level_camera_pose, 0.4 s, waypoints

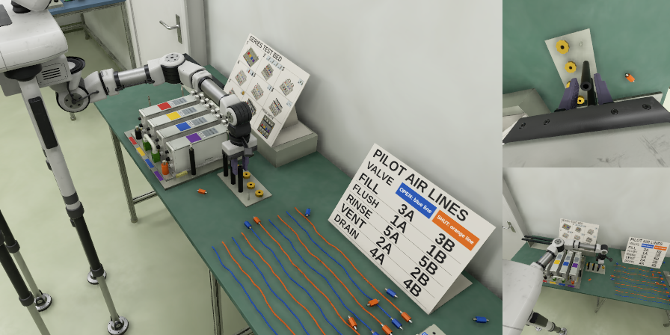R -33 973 1171, 0 100 0, -84 0 -54, 30. Base. Camera 1082, 0 64 77, 100 -1 0
R492743543500600500416500446030 B500500500

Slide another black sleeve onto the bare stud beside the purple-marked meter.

R492743543500600500416500446000 B500499500
